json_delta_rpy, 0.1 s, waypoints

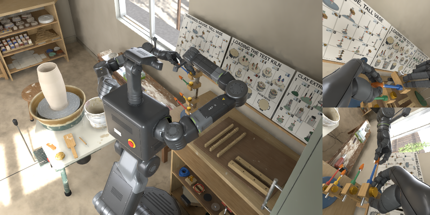R 462 49 391, 42 -18 -89, 37 93 -1, 24, tips 15 28 125, 24 67 125, 6 65 125, -10 41 57, -22 41 52. L 498 177 365, -22 -93 -31, -97 23 0, 8, tips 14 -36 124, 23 -57 126, 6 -59 125, -10 -43 56, -22 -41 51. Base. Camera -619 -736 1315, 54 51 -67, 69 -72 0

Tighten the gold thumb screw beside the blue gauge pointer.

{"right": {"position": {"x": 1.8, "y": -0.1, "z": 0.2}, "rotation": {"roll": 0.4, "pitch": 0.1, "yaw": 34.1}, "grip": 0.31, "thumb": {"thumb_x": 0.1, "thumb_y": -2.4, "thumb_z": 0.0}, "index": {"index_x": -0.1, "index_y": 3.1, "index_z": 0.1}, "middle": {"middle_x": 0.0, "middle_y": 3.1, "middle_z": 0.0}, "ring": {"ring_x": -0.1, "ring_y": 0.5, "ring_z": 0.3}, "little": {"little_x": 0.9, "little_y": 0.1, "little_z": -0.3}}, "left": {"position": {"x": -0.1, "y": 0.4, "z": 0.4}, "rotation": {"roll": -0.3, "pitch": 0.3, "yaw": -0.1}, "grip": 0.00, "thumb": {"thumb_x": 2.3, "thumb_y": -12.7, "thumb_z": -3.9}, "index": {"index_x": -1.0, "index_y": 7.3, "index_z": -2.7}, "middle": {"middle_x": 0.5, "middle_y": 5.7, "middle_z": -2.4}, "ring": {"ring_x": -0.1, "ring_y": -0.1, "ring_z": -0.3}, "little": {"little_x": 0.8, "little_y": 0.4, "little_z": 1.4}}, "base": {"forward": 0.2, "left": 0.1, "turn_left": 0.1}}
